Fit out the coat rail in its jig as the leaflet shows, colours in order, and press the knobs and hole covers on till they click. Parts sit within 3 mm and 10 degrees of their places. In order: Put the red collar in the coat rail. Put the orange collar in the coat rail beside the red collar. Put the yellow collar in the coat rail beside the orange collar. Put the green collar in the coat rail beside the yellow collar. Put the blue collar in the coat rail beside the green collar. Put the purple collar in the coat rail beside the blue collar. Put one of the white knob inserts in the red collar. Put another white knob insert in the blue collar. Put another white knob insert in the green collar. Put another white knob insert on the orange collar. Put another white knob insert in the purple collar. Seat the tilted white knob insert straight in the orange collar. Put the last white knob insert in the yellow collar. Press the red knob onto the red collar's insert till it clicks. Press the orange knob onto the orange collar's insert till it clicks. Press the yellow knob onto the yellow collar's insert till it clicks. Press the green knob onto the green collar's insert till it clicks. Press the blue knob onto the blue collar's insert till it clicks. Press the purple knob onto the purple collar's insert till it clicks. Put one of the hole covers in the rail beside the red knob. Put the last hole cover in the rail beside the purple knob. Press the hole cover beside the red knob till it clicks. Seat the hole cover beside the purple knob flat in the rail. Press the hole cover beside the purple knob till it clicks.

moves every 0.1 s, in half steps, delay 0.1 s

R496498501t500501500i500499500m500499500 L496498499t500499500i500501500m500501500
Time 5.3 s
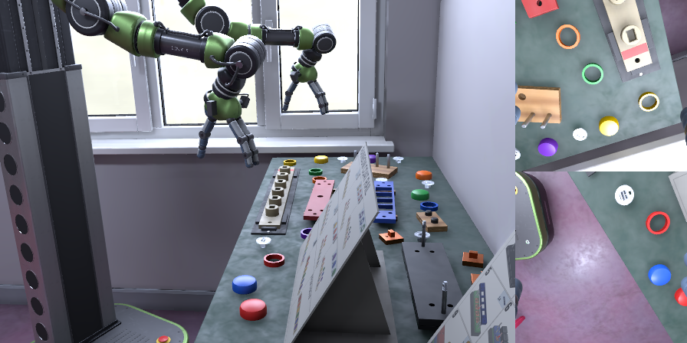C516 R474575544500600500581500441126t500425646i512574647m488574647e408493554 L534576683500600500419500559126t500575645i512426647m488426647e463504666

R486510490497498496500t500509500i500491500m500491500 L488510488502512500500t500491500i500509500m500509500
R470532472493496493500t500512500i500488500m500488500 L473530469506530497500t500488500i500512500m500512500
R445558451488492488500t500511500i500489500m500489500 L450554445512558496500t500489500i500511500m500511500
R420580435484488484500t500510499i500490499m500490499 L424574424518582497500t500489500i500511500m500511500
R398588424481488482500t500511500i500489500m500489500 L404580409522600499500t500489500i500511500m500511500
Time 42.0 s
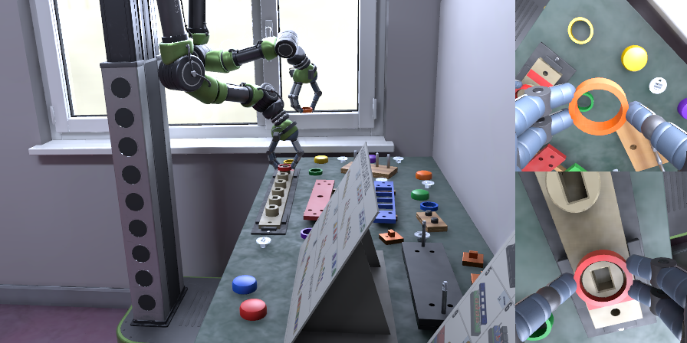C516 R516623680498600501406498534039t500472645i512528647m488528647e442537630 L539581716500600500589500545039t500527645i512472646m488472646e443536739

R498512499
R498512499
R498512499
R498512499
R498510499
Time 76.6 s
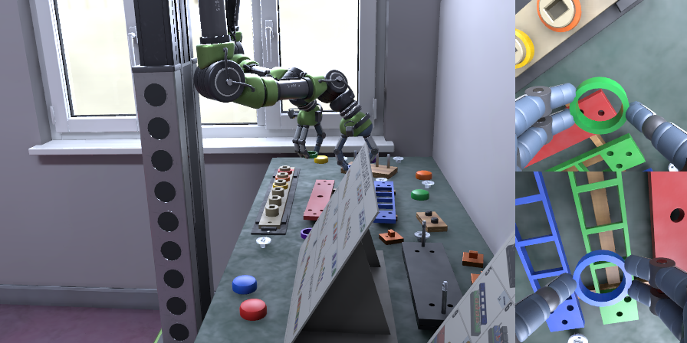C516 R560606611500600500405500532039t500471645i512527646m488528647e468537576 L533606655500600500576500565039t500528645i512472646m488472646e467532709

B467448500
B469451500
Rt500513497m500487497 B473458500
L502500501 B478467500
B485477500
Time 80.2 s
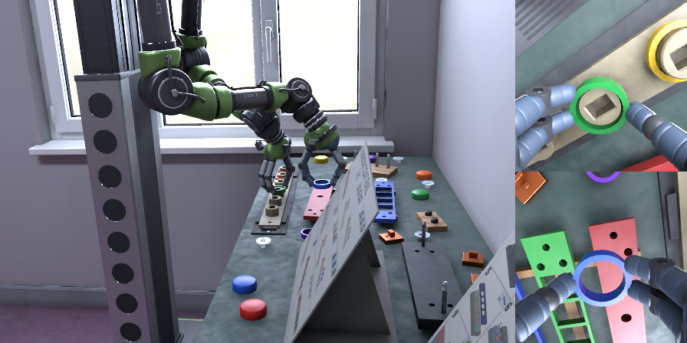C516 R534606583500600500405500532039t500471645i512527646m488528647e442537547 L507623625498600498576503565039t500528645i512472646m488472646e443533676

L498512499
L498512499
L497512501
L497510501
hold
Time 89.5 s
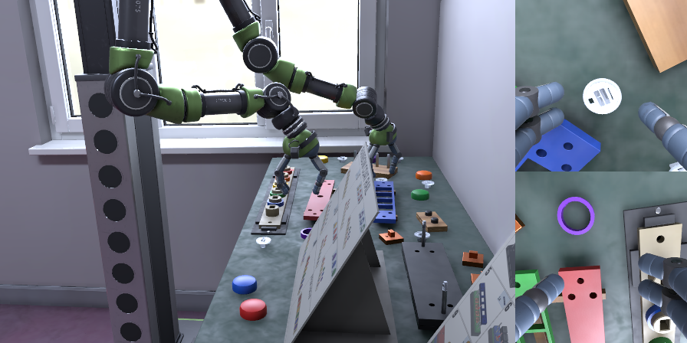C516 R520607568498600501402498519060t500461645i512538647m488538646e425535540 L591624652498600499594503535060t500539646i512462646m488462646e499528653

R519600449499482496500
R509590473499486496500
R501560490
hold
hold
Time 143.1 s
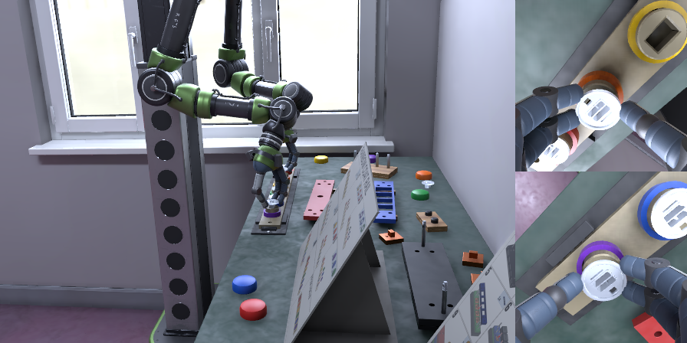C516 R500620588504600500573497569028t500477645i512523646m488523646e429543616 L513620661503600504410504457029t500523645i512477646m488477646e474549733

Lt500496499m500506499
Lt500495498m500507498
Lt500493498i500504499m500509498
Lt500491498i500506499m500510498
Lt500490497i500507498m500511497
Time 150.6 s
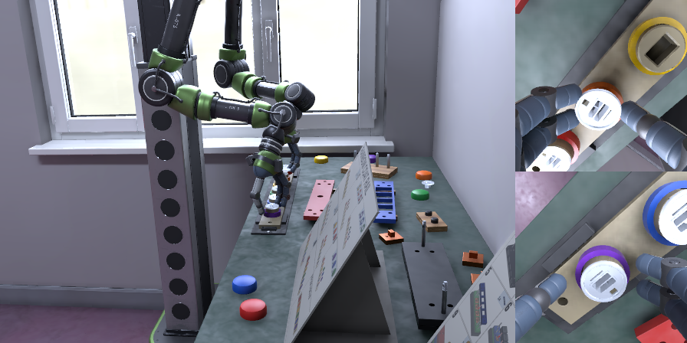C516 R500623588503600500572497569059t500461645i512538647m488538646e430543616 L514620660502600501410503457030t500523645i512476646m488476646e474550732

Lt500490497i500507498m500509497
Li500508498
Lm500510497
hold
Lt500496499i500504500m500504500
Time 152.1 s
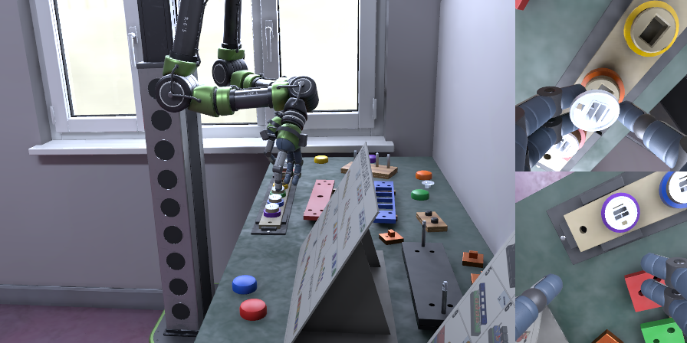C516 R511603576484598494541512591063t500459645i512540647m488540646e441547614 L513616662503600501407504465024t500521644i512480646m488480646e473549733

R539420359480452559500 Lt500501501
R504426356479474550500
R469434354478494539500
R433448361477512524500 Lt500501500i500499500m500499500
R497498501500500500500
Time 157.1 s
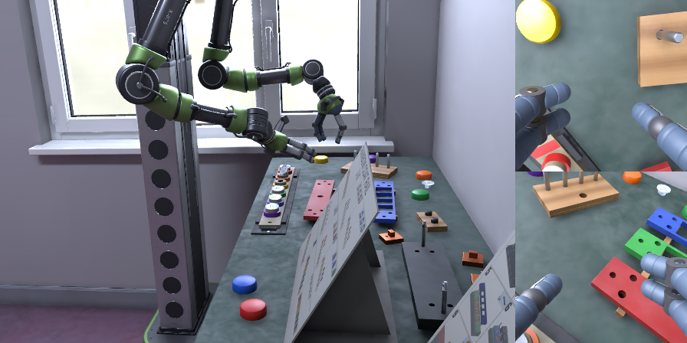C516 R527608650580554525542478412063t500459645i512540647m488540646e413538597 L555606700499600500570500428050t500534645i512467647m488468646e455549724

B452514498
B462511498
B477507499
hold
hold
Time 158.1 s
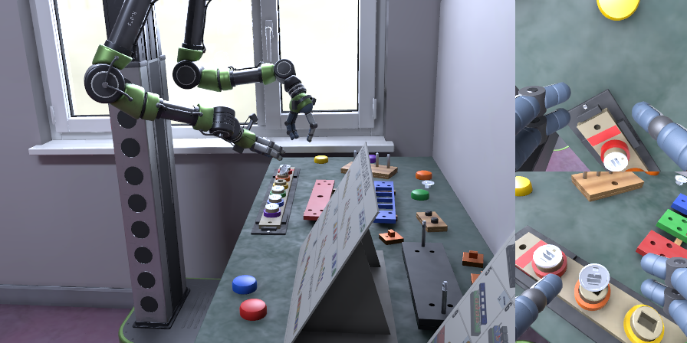C516 R506607660580554525542478412063t500459645i512540647m488540646e392538608 L534606710500600500569500428050t500534645i512467647m488468646e435549734

hold
hold
hold
hold
hold
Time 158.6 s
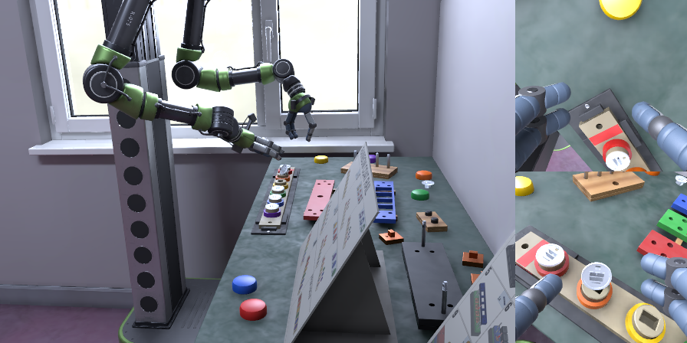C516 R505607660580554525542478412063t500459645i512540647m488540646e392538608 L533606710500600500569500428050t500534645i512467647m488468646e435549734

R503516503500498500500t500503500i500497500m500497500
R508532502500496500500t500511500i500489500m500489500
R511546504t500502500i500498500m500498500
R515550505500496500500t500507499i500494499m500494499
R521548507t500505500i500495500m500495500
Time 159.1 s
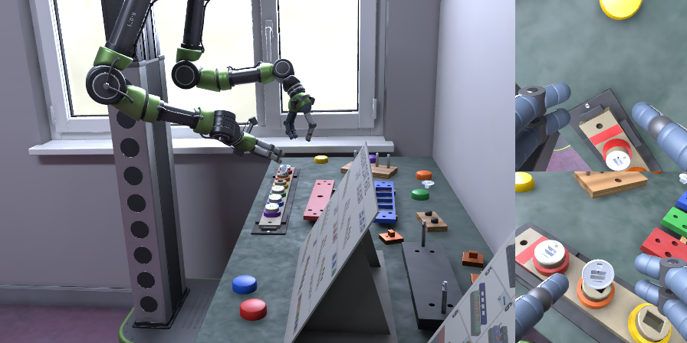C516 R506611661580554526543478412051t500466645i512534647m488534647e394539610 L533606710500600500569500428050t500534645i512467647m488468646e435549734

R527544509t500505500i500495500m500495500
R522530509499498502500t500504501i500496501m500496501
Rt500503500i500498500m500498500
R505506504t500508498i500494499m500494499
Rt500501500i500499500m500499500
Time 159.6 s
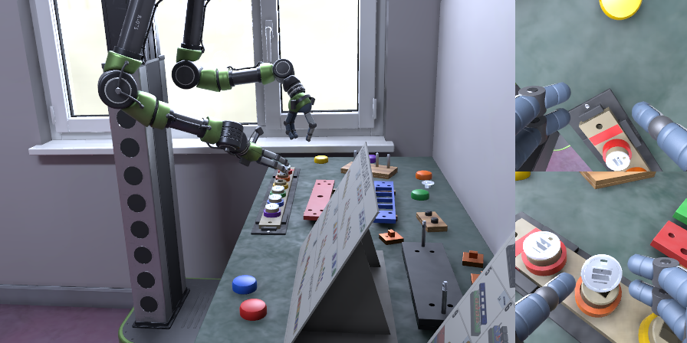C516 R510619662580554527544478413041t500471646i512529647m488529647e401543612 L533606710500600500569500428050t500534645i512467647m488468646e435549734

Rt500498500
Rt500496501
Rt500496500i500503500m500503500
Rt500497500i500502500m500502500
hold
hold
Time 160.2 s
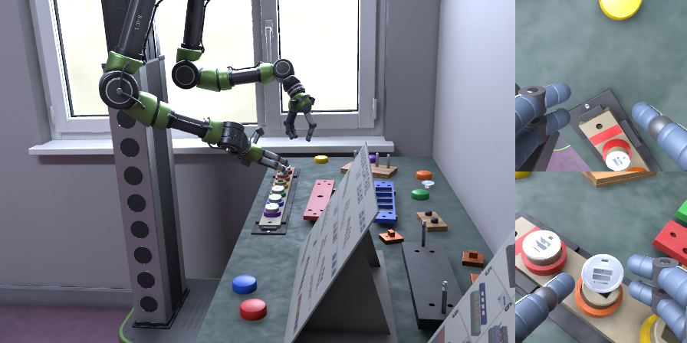C516 R510619662579555527545478413043t500469645i512530647m488530646e401543612 L533606710500600500569500428050t500534645i512467647m488468646e435549734

R500500500
R506504500498500499500
R510508501496500499500
R513510504
R513510504
hold
R506504502
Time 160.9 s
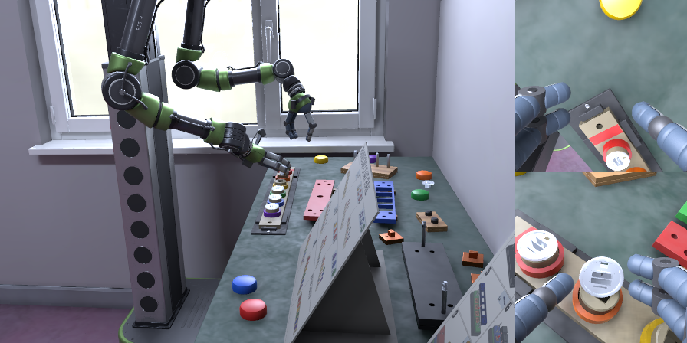C516 R512620663580555526545477414044t500469645i512530647m488530646e403544612 L533606710500600500569500428050t500534645i512467647m488468646e435549734

hold
hold
hold
Rt500504500i500496500m500496500
Ri500495500m500495500
Rt500504500i500495500
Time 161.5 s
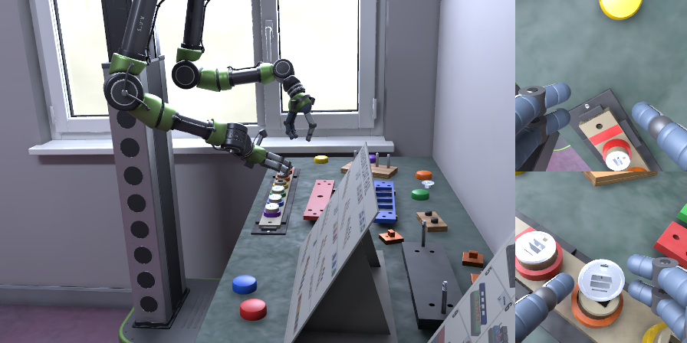C516 R513621663579555526545477414041t500470645i512528647m488528646e404544612 L533606710500600500569500428050t500534645i512467647m488468646e435549734

Rt500504500i500495500m500495500
Rt500504500i500496500m500496500
Rt500500501i500499500m500499500
Rt500504499i500497499m500497499
Rt500509497i500493498m500493498
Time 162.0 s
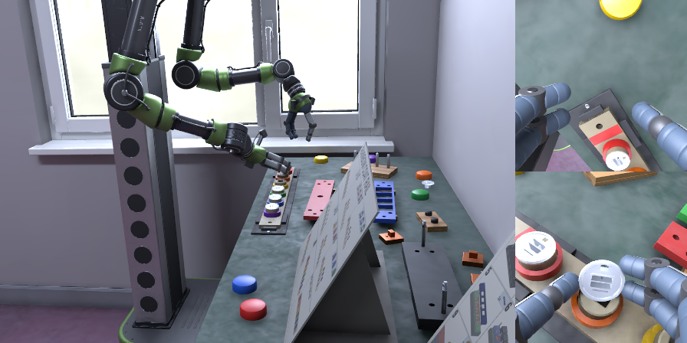C516 R513621663579555526545477414032t500474646i512523647m488523647e404544612 L533606710500600500569500428050t500534645i512467647m488468646e435549734

Rt500514495i500489497m500490497
Rt500512496
Ri500489497m500490497
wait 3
R500490500
R500482500499500502500
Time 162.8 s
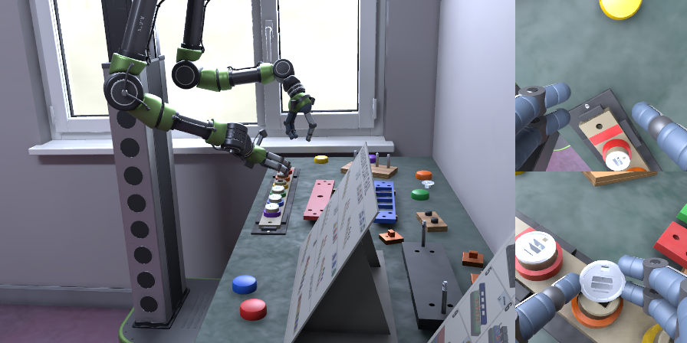C516 R513621663579555526545477414028t500477644i512522646m488522646e404544612 L533606710500600500569500428050t500534645i512467647m488468646e435549734

R499474502500506513500
R499474502497512528500
R501474503495522547500
R504478501494532563500
R506484502492538575500
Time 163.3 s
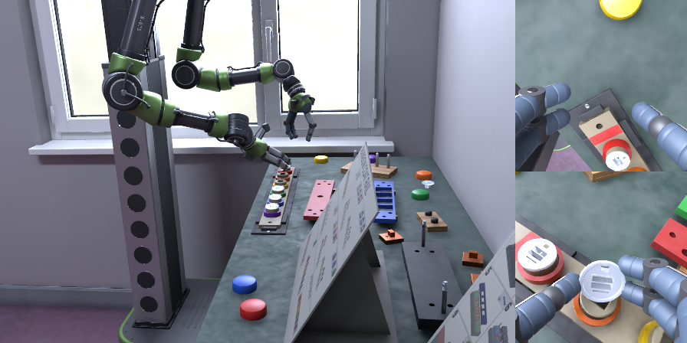C516 R513617663573564522543481412028t500477644i512522646m488522646e404544611 L533606710500600500569500428050t500534645i512467647m488468646e435549734

R508490501490542581500
R506496500490544583500
R506498500490542581500
R506502500490538575500
R504504499493532565500
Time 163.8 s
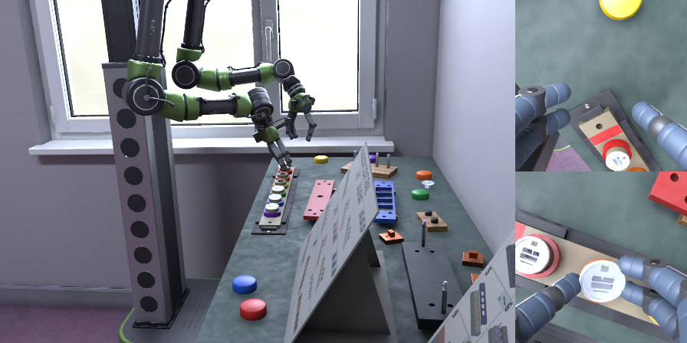C516 R513616663534594503525494403028t500477644i512522646m488522646e419549615 L533606710500600500569500428050t500534645i512467647m488468646e435549734

R504504499495526549500
R503504499495518534500
R500502500498510520500
hold
hold
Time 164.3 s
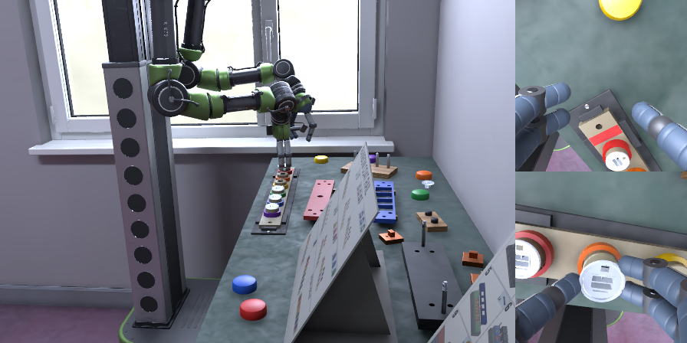C516 R514617663502600496510496401028t500477644i512522646m488522646e433551620 L533606711500600500569500428050t500534645i512467647m488468646e435549734

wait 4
R496500499
hold
Rt500510498
hold
hold
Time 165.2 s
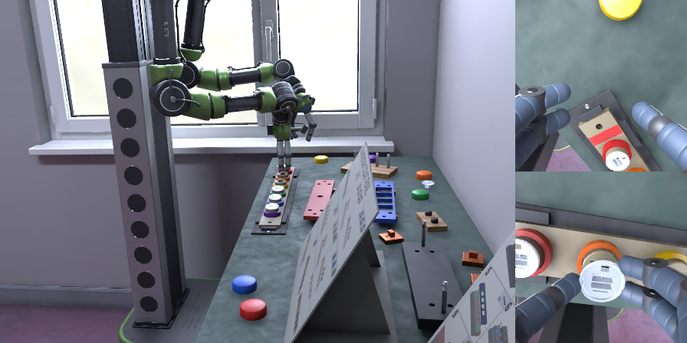C516 R513618663500600496509496400028t500477644i512522646m488522646e433551620 L533606711500600500569500428050t500534645i512467647m488468646e435549734

R498502499
R498506499t500510497i500491497m500492498
R498512499t500509497i500492497m500493498
R497512501t500508498i500492498
R497512501i500493498m500494498
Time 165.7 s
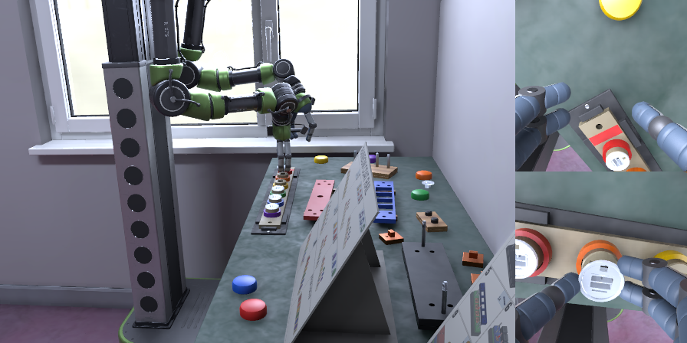C516 R513618663500600496509496400028t500476645i512521646m488521646e433551620 L533606711500600500569500428050t500534645i512467647m488468646e435549734

R497508501
R498508499
hold
hold
hold
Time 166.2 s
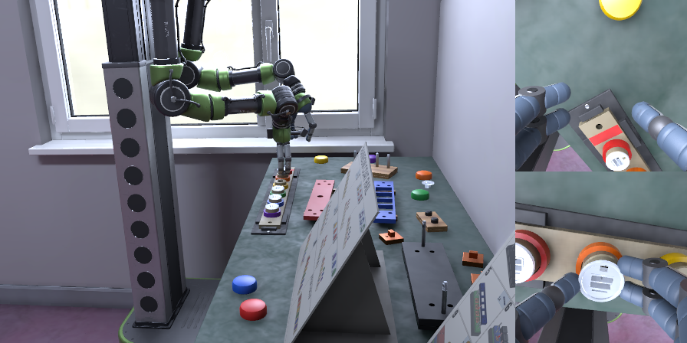C516 R513620663500600496509496400028t500476645i512521646m488521646e434551621 L533606711500600500569500428050t500534645i512467647m488468646e435549734

hold
R498500499
R498502499
hold
R497502501
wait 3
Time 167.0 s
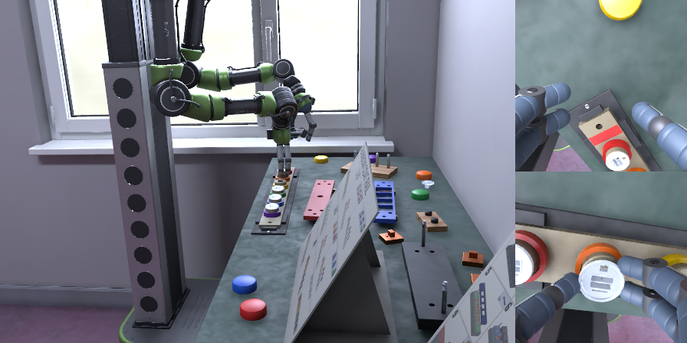C516 R513621663500600496509496400028t500476645i512521646m488521646e434551621 L533606710500600500569500428050t500534645i512467647m488468646e435549734

R498502499
R498506499
R498510499
R500512500
R500512500
hold
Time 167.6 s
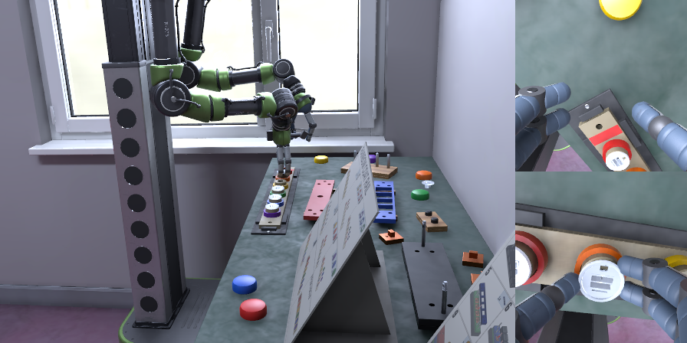C516 R513622663500600496509496400028t500476645i512521646m488521646e434551621 L533606711500600500569500428050t500534645i512467647m488468646e435549734

hold
hold
Rm500494499
Rt500503499i500497499m500497499
Rt500499500i500501500m500501500
Rt500498500i500502500m500502500
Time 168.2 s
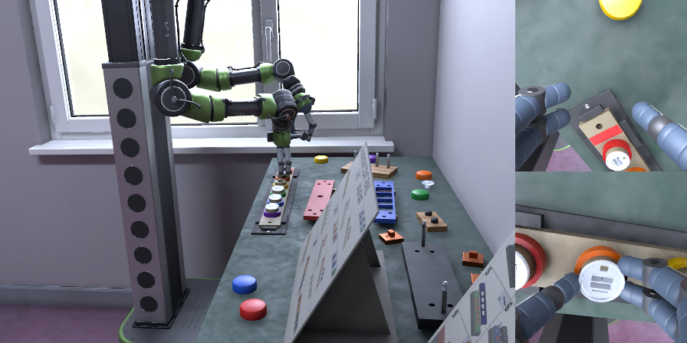C516 R513623663500600496509496400028t500476645i512522646m488521646e434551621 L533606710500600500569500428050t500534645i512467647m488468646e435549734

Rt500497500i500503500m500503500
Rt500496500i500504500m500504500
Rt500492500i500509500m500509500
Rm500508501
hold
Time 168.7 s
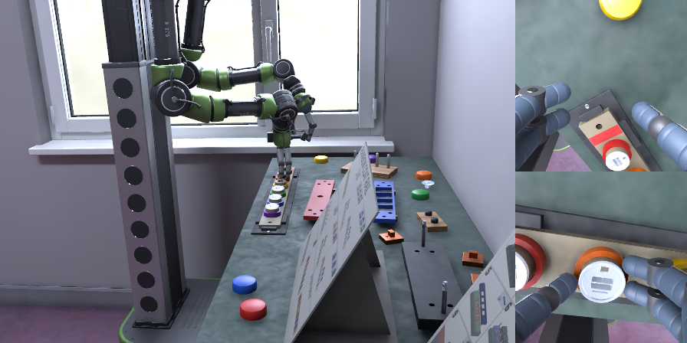C516 R513623663500600496509496400039t500471645i512527646m488526646e434551621 L533606711500600500569500428050t500534645i512467647m488468646e435549734

Ri500503500
hold
Rm500501500
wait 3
R498486499498498499500
R498468499499494497500
R500450500502468494500
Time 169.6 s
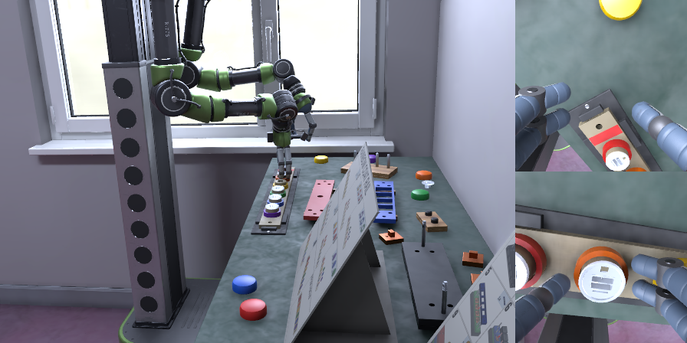C516 R513623663500600496509496400049t500466645i512533646m488533647e434551621 L533606711500600500569500428050t500534645i512467647m488468646e435549734

R504438499503434490500
R511434497506406477500
R520438496509394461500
R527446494507394447500
R533454494503396438500
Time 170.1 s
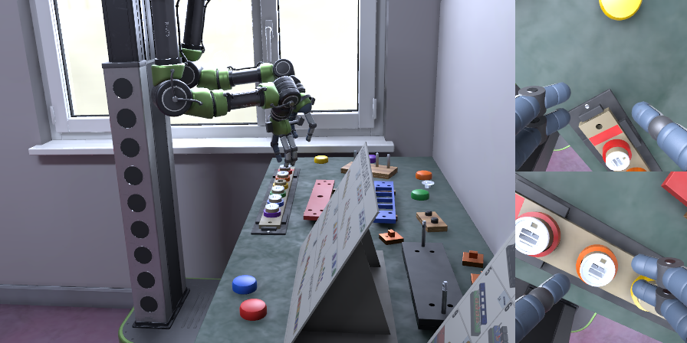C516 R515612663512599501548495413049t500466645i512533646m488533647e435552621 L533606711500600500569500428050t500534645i512467647m488468646e435549734

R542462493493396437500
R551468493483396437500
R559476494469396446500
R564482496458394455500
R568486497447394464500
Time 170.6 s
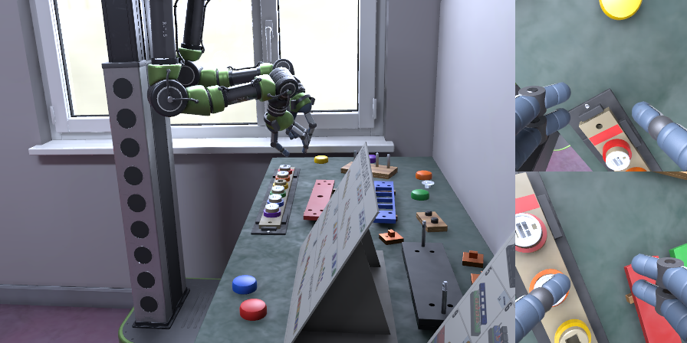C516 R525605661545588517586463465049t500466645i512533646m488533647e432551620 L533606710500600500569500428050t500534645i512467647m488468646e435549734

R571490496440396470500
R571492496437396473500
R571496494436398477500
R571496494434396485500
R571498494433396493500
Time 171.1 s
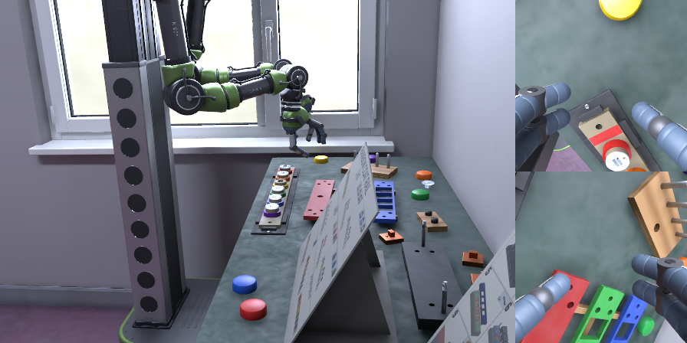C516 R539603660550584520572446543049t500466645i512533646m488533647e444551624 L533606711500600500569500428050t500534645i512467647m488468646e435549734

R571498496435396506500
R571498496437398519500
R568498497442400536500
R566498497447400546500
R564500496457400549500
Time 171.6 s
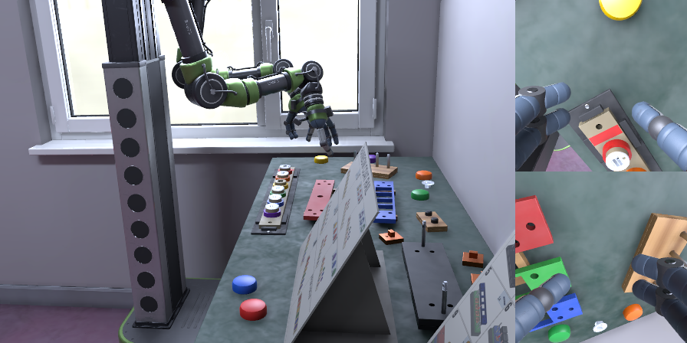C516 R553603660534593513521479595049t500466645i512533646m488533647e460549632 L533606711500600500569500428050t500534645i512467647m488468646e435549734

R563504493464400545500
R555508493474410534500
R542510495485424520500
R525508495492448510500
R511504497
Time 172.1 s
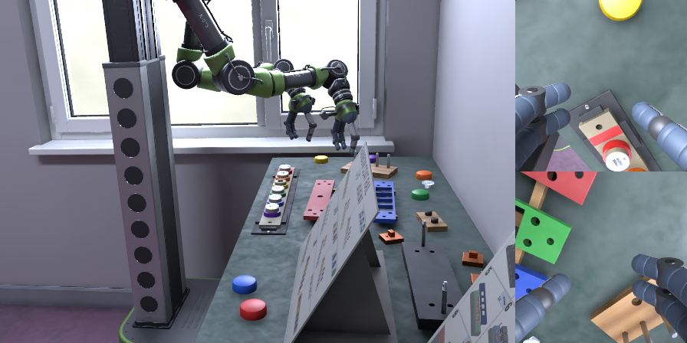C516 R565605659501600501462500592049t500466645i512533646m488533647e478541640 L533606711500600500569500428050t500534645i512467647m488468646e435549734

R503502499500488500500
hold
R498500499501498498500
hold
hold
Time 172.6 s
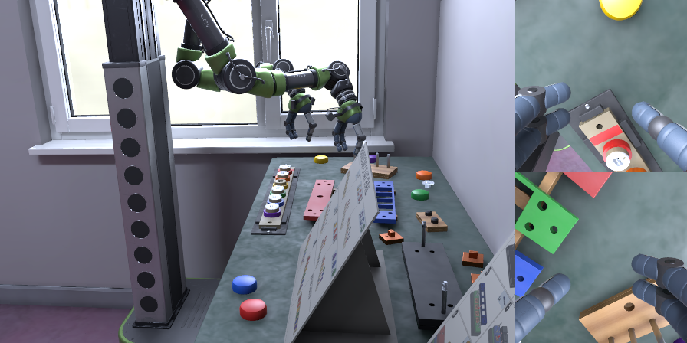C516 R566606658500600500450500587049t500466645i512533646m488533647e479541640 L533606711500600500569500428050t500534645i512467647m488468646e435549734

B504499500
B512498500
B523496500
B533495501
B542493501
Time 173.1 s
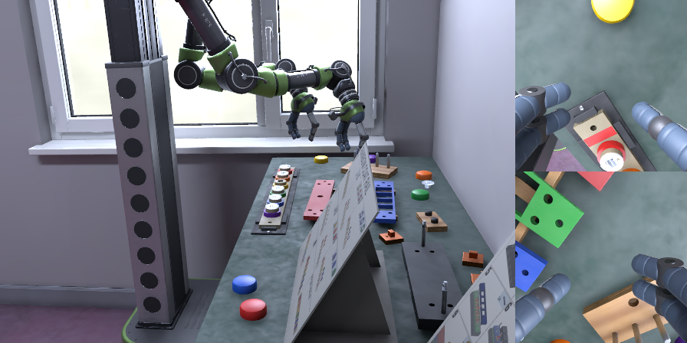C516 R570605657501600500450501587049t500466645i512533646m488533647e483541638 L537605709500600499569499428050t500534645i512467647m488468646e440549732

B549492501
B554490501
B557490501
B557490501
B555491501
